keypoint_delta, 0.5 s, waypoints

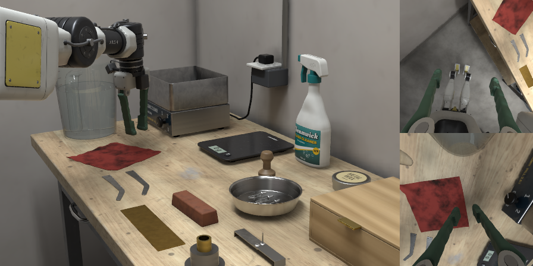R -187 433 1501, 2 100 3, 57 -3 82, 32. L -542 184 1217, 0 100 0, 95 0 -31, 124. Camera 1392, -1 29 96, 100 3 0

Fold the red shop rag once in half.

R496545498500501501499500501 L500500500
